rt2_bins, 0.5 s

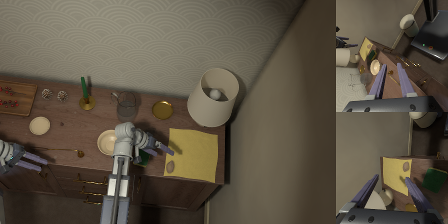R 557 -311 196, 0 -66 -76, 10 75 -65, 77. L 444 156 208, 0 -71 -70, -58 58 -58, 29. Camera 41 -225 1599, 45 -6 -89, 9 -99 11

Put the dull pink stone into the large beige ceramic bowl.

0 128 128 88 128 128 128 10 129 128 88 128 128 128 162
